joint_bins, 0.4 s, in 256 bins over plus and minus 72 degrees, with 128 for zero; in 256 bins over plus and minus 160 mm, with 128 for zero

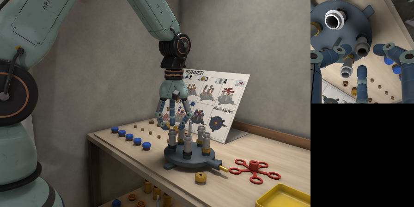R joints 2 18 111 0 43 -111, 429 -12 136, -1 0 -100, -33 94 0, 40, tips 0 -28 146, 24 14 146, -24 14 147. Torso joints 255. Camera -91 -538 379, 63 74 -23, 76 -65 0

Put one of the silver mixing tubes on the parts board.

128 129 129 128 126 128 71 128 128 128 128 128 128 128 128 128 128
